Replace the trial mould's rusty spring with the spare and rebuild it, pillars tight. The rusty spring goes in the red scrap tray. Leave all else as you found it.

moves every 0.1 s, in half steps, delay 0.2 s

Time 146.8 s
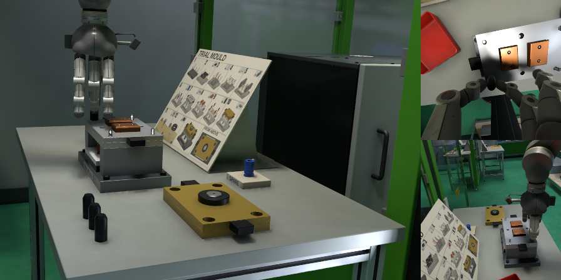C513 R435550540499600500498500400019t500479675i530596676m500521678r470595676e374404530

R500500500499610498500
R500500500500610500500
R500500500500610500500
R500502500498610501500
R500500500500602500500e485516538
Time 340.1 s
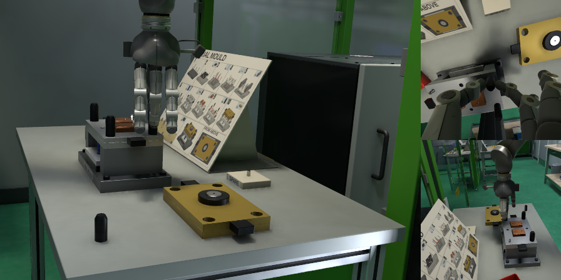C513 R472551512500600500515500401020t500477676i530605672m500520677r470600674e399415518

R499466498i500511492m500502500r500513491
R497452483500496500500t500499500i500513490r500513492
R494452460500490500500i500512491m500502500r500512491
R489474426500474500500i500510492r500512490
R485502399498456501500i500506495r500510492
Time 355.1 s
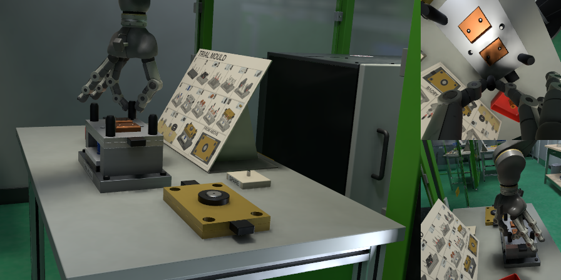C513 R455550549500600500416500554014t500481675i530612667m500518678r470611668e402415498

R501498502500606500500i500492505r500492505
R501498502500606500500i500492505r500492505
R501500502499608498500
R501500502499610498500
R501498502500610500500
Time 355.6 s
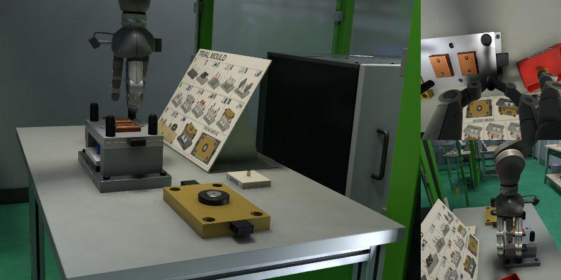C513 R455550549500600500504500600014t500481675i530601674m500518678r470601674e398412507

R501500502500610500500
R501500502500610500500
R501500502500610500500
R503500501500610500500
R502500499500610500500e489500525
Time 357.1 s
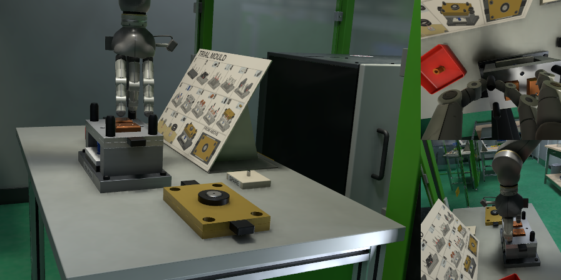C513 R455550549500600500489500401014t500481676i530600675m500518678r470601674e386412534

R500500500499554498500
hold
R500500500500500500500
hold
Rt500512495m500481492
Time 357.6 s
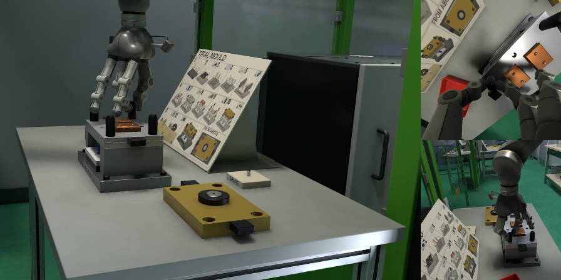C513 R455550549500600500455500411014t500481676i530600675m500518678r470601674e385413538

Rt500503499m500495499
R500500500500494500500t500499500m500501500
R500500500500480500500t500498500m500502500
R500500500500460500500t500497500m500503500
R502500499500426500500
R500500500500400500500t500498500
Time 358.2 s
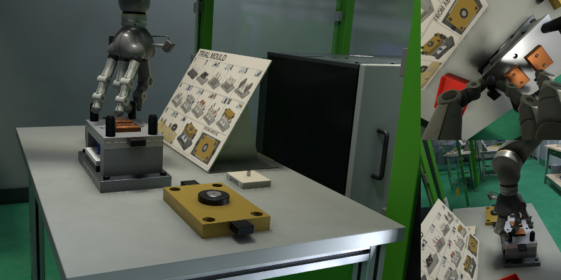C513 R455550549500600500466500406018t500479676i530600675m500520678r470601674e385412536

R500498500500390500500i500510494r500510494
R500500500501390502500t500499500i500514491r500514491
R499500498501390502500t500499500i500514491r500517488
R500500500500388500500i500513490r500514489
R500498500500388500500i500511491r500510492
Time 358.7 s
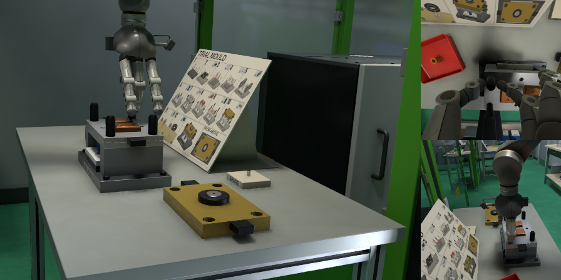C513 R455550549500600500558500419022t500476676i530610668m500522678r470611668e389411527

R500498500501390502500i500509493r500506495
R500500500501392502500r500503497
R499500498500390500500
R499500498500390500500i500501499
R500500500500390500500
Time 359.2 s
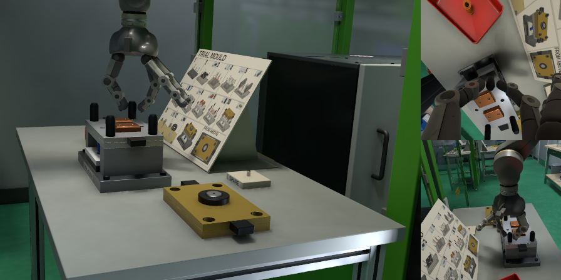C513 R455550549500600500599500513023t500476676i530624657m500522678r470624658e393410519

R500500500501390502500e518504462
R500500500501390502500
R502500499500390500500
R500500500500390500500
R500500500500390500500
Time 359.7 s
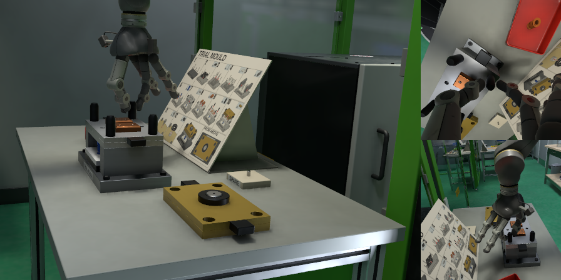C513 R455550549500600500536500593023t500476676i530625657m500522678r470624657e397411509

R500500500500392500500
R500500500500394500500
R500502500500394500500
R500502500500394500500
R500500500500396500500
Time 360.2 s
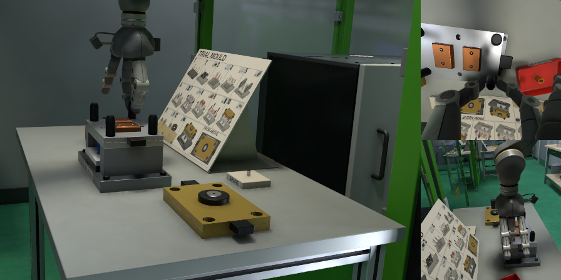C513 R455550549500600500429500570023t500476676i530625657m500522678r470624657e401414501

R500500500500396500500
R500500500500400500500
R500500500500436500500
R500500500
hold
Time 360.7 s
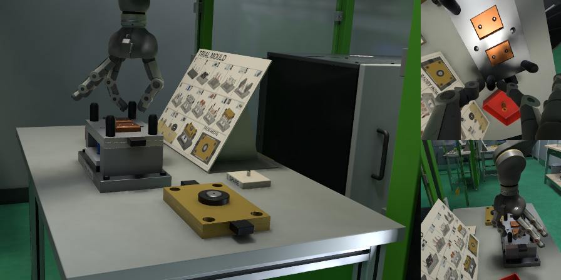C513 R455550549500600500400500491023t500476676i530625657m500522678r470624657e404417494

hold
Rt500504500m500496500
Rt500505500m500494500
Rt500505500
R500500500500504500500t500505500m500499499
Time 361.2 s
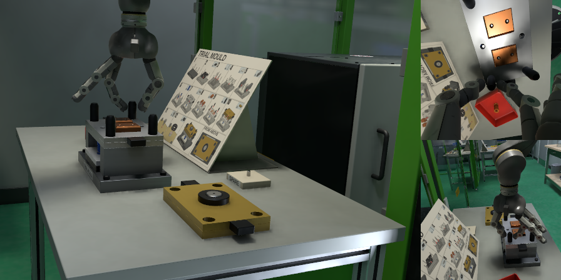C513 R455550549500600500401500488020t500477676i530625657m500521679r470624657e404417494

R500500500500518500500t500504499i500499501m500492497r500500501
R500500500500536500500t500510495i500494505m500481492r500495504e499500503
R500500500500564500500t500516492i500493506m500471487r500493506
R500500500500592500500t500518492i500492506m500470486r500492506
R500498500500604500500i500492506r500492506
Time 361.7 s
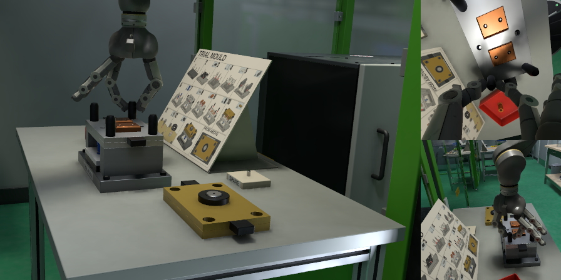C513 R455550549500600500400500509014t500480676i530622659m500518678r470622659e404416495

R500498500500606500500i500492506r500492506
R500498500500606500500i500492505r500492505
R500498500500608500500i500492505r500492505
R500498500500610500500i500492505r500492505
R500498500500610500500i500492505r500492505
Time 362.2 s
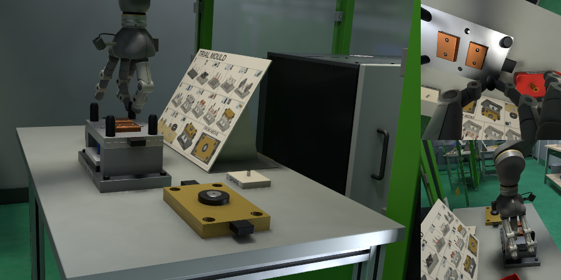C513 R455551549500600500454500589013t500481675i530609668m500517678r470609668e400413504

R500498500499610498500i500492505r500492505
R501498502499610498500i500493504r500491504
R501498502500610500500
R500498500500610500500
R500500500500610500500
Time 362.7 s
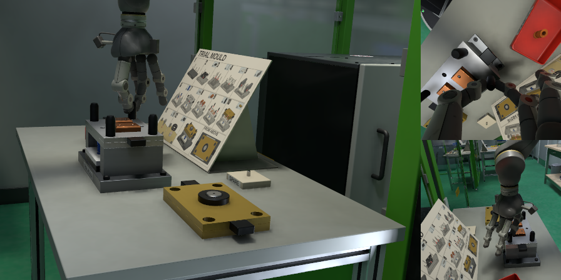C513 R455551549500600500565500576013t500481675i530598675m500517678r470596676e396411513

R500498500500610500500
R501498502500612500500
R501500502500612500500
R500498500500610500500
R500498500500610500500
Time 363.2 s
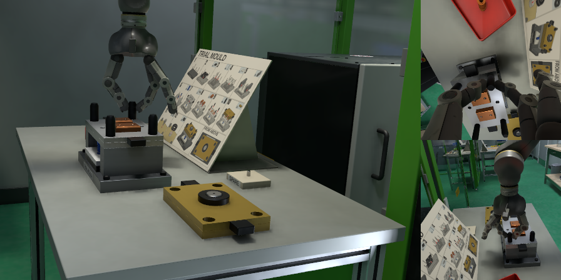C513 R455551549500600500599500490013t500481675i530597676m500517678r470595676e392411522

R501500502500610500500
R501500502500610500500e491504528
R500500500500610500500
R502500499500610500500
R502500499498610501500
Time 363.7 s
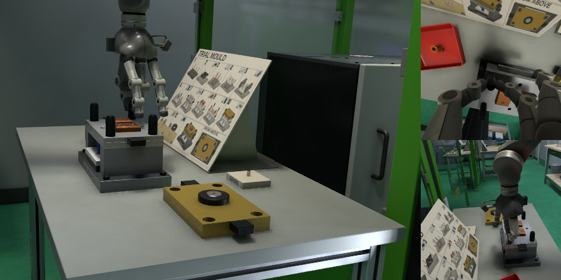C513 R455551549500600500528500404013t500481675i530597676m500517678r470595676e388411531

R502500499500606500500
R500498500500572500500
hold
R502500499500504500500
hold
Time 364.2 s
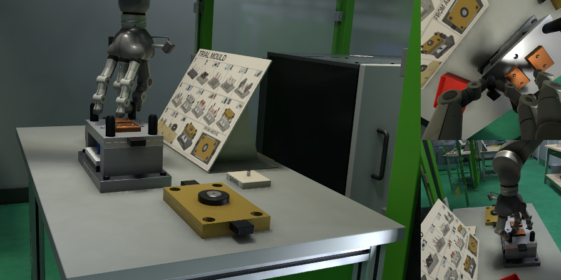C513 R455551549500600500455500410013t500481675i530597676m500517678r470595676e385413538

Rt500516493m500475489
Rt500507497m500489496
R500498500500496500500t500499500m500501500
R500498500500484500500t500498500m500502500
R502500499500470500500t500497500m500502500
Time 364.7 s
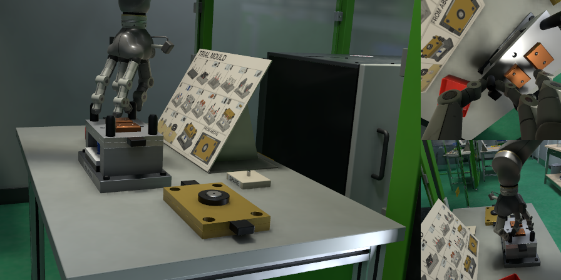C513 R455551549500600500457500410017t500479676i530597676m500519678r470595676e385413538

R502500499500440500500t500497500m500502500
R500500500500408500500i500502499r500502499
R499500498500392500500t500499500
R497500499500388500500i500514492r500514493
R498500501500388500500t500499500i500516490r500517491
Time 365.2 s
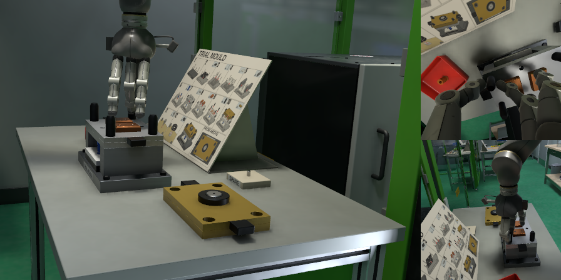C513 R455551549500600500532500405022t500476676i530599675m500522679r470597675e388412532

R500500500500390500500i500516490r500520488
R500500500501390502500i500513490r500516489
R500500500501390502500i500511491r500511491
R500498500500390500500i500505496r500506495e517500461
R500498500500390500500i500507494r500503497
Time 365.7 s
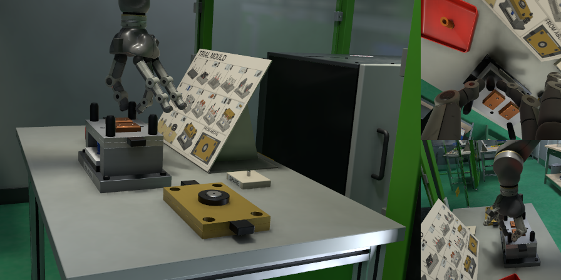C513 R455551549500600500596500473023t500476676i530618663m500522679r470622660e392411523

R499500498501390502500i500505496r500505496
R500500500501392502500i500503497
R500500500500392500500r500502498
R500500500500390500500
R500500500500390500500
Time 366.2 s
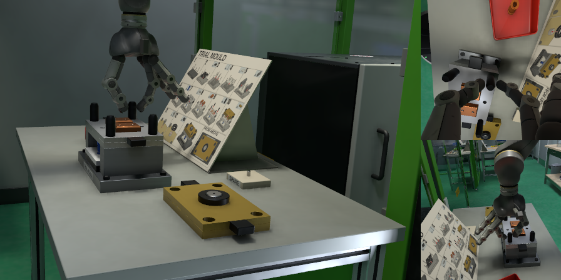C513 R455551549500600500562500578023t500476676i530624657m500522679r470625657e396411513

R502500499500390500500
R499502498500390500500
R500500500500390500500
R500500500500392500500
R500500500500394500500
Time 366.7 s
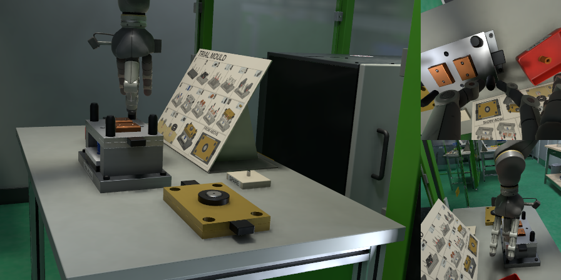C513 R455550549500600500461500592023t500476676i530625657m500522679r470624657e399413505

R500500500500394500500
R500500500500396500500
R500500500500396500500
R500500500500394500500
R500500500500420500500
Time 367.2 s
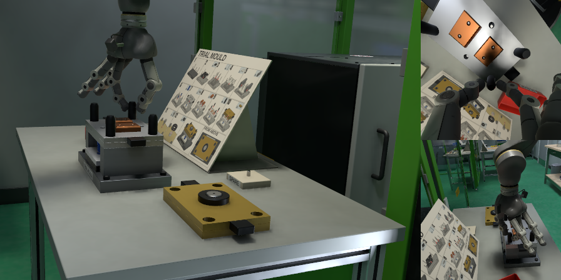C513 R455551549500600500403500525023t500476676i530625657m500522679r470624657e403416496

R500500500500464500500
hold
hold
hold
Rt500505500m500494499
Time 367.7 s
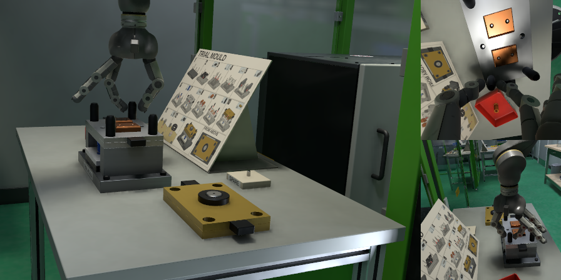C513 R455551549500600500401500488023t500476676i530625657m500522679r470624657e405417493

hold
Rt500505500m500494500
R500500500500504500500t500501500m500499500
R500500500500516500500t500506497i500497503m500488495r500497502
R500500500500534500500t500513495i500493506m500478490r500493506
R501500502500566500500t500519492i500493506m500470486r500493506
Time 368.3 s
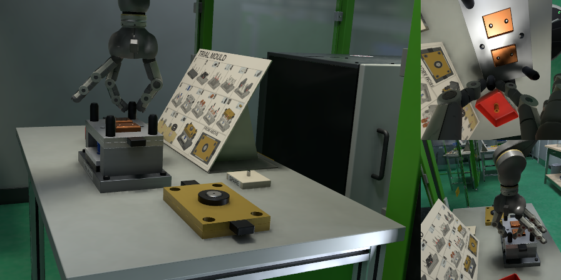C513 R455550549500600500400500494016t500479676i530625657m500519679r470624658e404417494

R501500502500592500500i500492506m500472486r500492506
R500500500500602500500i500492506m500471486r500492506e490492524
R500500500500606500500i500492506r500492506
R500500500500608500500i500492505r500492505
R500500500500610500500i500492505r500492505
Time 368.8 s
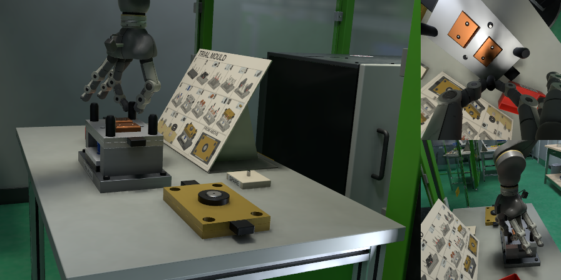C513 R455551549500600500429500570014t500481675i530613667m500517678r470612667e402414500

R500500500500610500500i500492505r500492505
R500500500500610500500i500492505r500492505
R501500502500610500500
R501500502500610500500
R500500500500610500500
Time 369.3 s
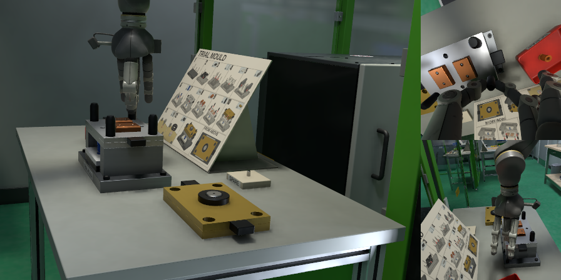C513 R455551549500600500517500599014t500481675i530602673m500517678r470601674e397412509

R500500500500610500500
R500500500500610500500
R500500500500610500500
R500500500500610500500
R500500500500610500500
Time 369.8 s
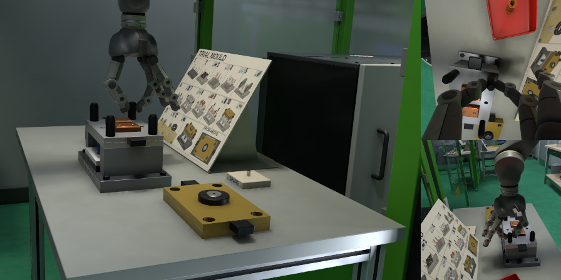C513 R455551549500600500598500522013t500481675i530600675m500517678r470599675e393411518

R500500500500610500500
R500500500500610500500
R500500500498610501500e489502529
R500500500498610501500
R500500500500610500500
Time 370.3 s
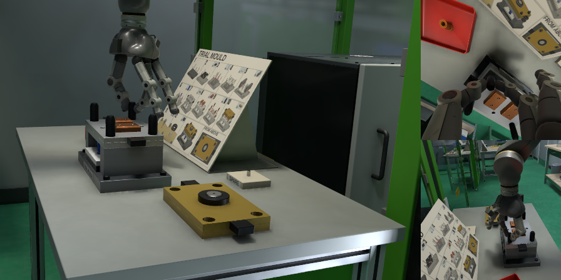C513 R455551549500600500566500425014t500481675i530600675m500517678r470599675e390411527

R500500500499610498500
R500500500499610498500
R500500500500608500500
R502500499500572500500
R502500499500526500500
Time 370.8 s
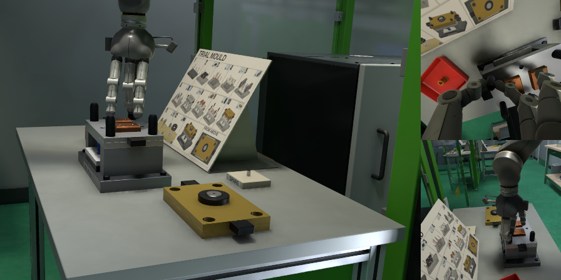C513 R455551549500600500466500406014t500481675i530600675m500517678r470599675e386413537

R500500500500504500500
hold
Rt500515494i500499500m500476489
Rt500506498m500489497
R500500500500498500500t500499500i500501500m500501500
R500500500500486500500t500498500i500501500m500502500
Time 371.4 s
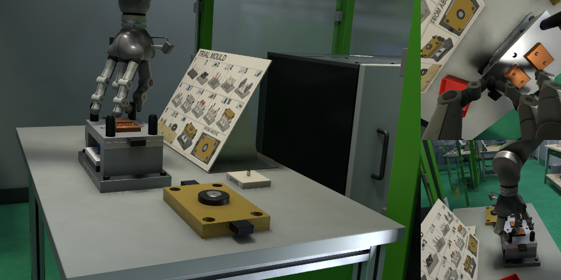C513 R455551549500600500455500411014t500480675i530599675m500518678r470599675e385413538

R500500500500470500500t500497500m500503500
R500500500500438500500
R500500500500408500500
R502500499500392500500i500507496r500507496
R502498499500390500500t500499500i500513492m500501500r500514491
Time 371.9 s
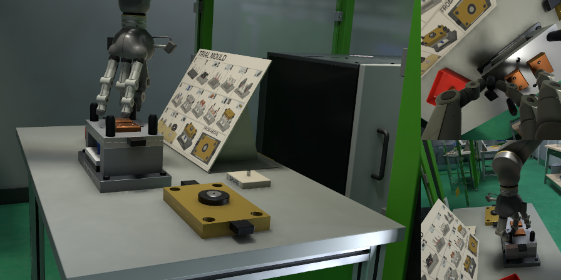C513 R455551549500600500490500400021t500477676i530600675m500521678r470599675e387412534

R500498500500390500500i500518488r500515491
R498500501501390502500t500499500i500516488r500514490
R500500500501390502500i500509493r500513490e518498458
R502500499500390500500i500505496
R499500498500390500500i500505496r500506495
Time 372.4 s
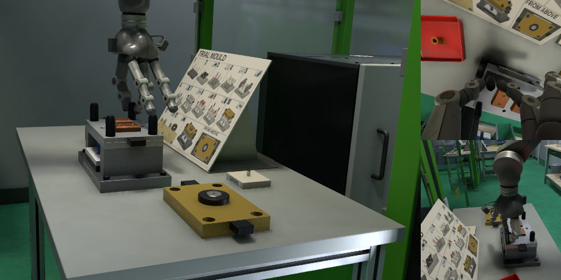C513 R455551549500600500588500453023t500476676i530619662m500522678r470618663e391411524

R498500501501390502500i500505496
R500500500501390502500
R501500497500390500500r500501499
R499500498500390500500
R498500501500390500500
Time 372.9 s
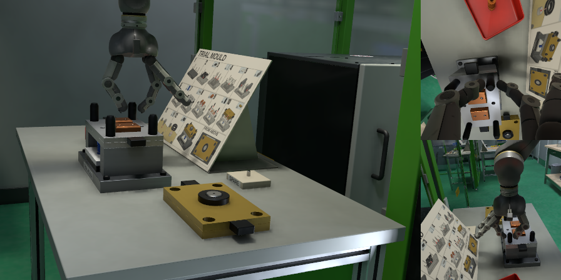C513 R455551549500600500583500555023t500476676i530624658m500522678r470624658e395411515

R500500500500390500500
R500500500500392500500r500502498
R500500500500390500500
R500500500500390500500
R502500499498392501500
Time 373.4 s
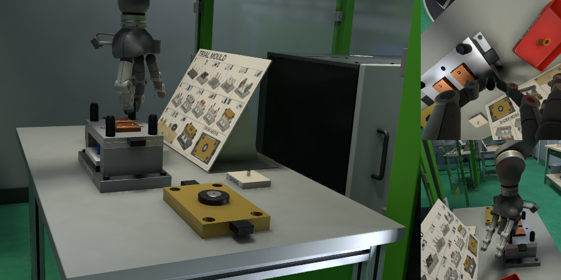C513 R455551549500600500503500600023t500476676i530624657m500522678r470623659e399412507

R500500500498394501500
R501500502501396502500e519512464
R500500500500396500500
R502500499500396500500
R500500500500396500500
